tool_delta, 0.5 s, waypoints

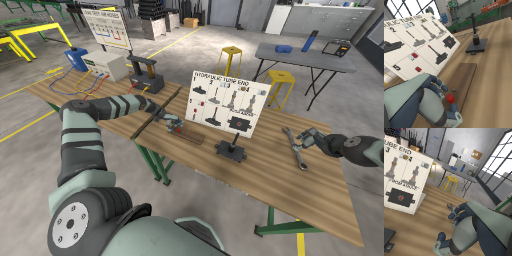R 395 409 279, -31 91 28, 67 0 74, 22, tips 14 16 91, 13 63 92, 6 37 62, -8 34 55. L -91 569 477, 21 91 -37, -87 0 -49, 19, tips 14 -17 91, 14 -61 92, 5 -37 62, -8 -34 55. Base. Head 25 49. Camera 613, 0 76 65, 100 0 0

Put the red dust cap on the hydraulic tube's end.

R503496497502500498501t500500500i500500500m500500499r500500501 L500500500t500499500i500501500m500500500r500501500 B500500500
